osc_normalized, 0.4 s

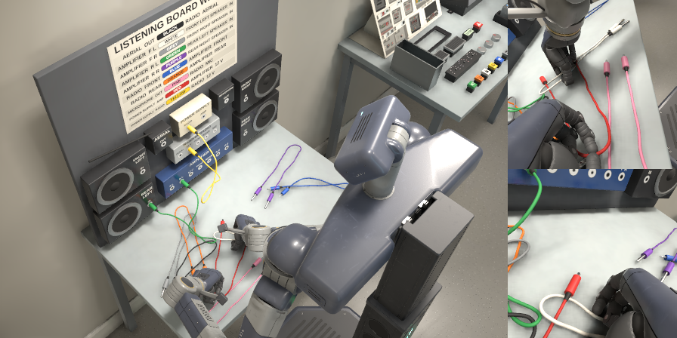R 422 62 -4, 25 22 -94, 66 -76 0, 18, tips 17 20 106, 18 64 108, 6 44 74, -10 40 66, -21 39 60. L 306 245 18, -16 -7 -98, -44 90 1, 0, tips 18 -38 106, 20 -50 108, 6 -45 63, -10 -43 55, -22 -42 50. Base. Camera -272 718 1571, 42 -45 -79, -71 -70 2

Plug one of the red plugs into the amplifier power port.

[0.000, 0.000, 0.000, 0.000, 0.000, 0.000, 0.66, 0.000, 0.000, 0.000, 0.010, -0.035, 0.002, 0.000, 0.000, 0.000, 0.000, 0.000, 0.000, 0.000, 0.000, 0.000, 0.000, 0.000, 0.000, 0.000, 0.000, 0.000, 0.99, 0.000, 0.000, 0.000, 0.000, 0.000, 0.000, 0.000, 0.000, 0.000, 0.000, 0.000, 0.000, 0.000, 0.000, 0.000, 0.000, 0.000, 0.000]
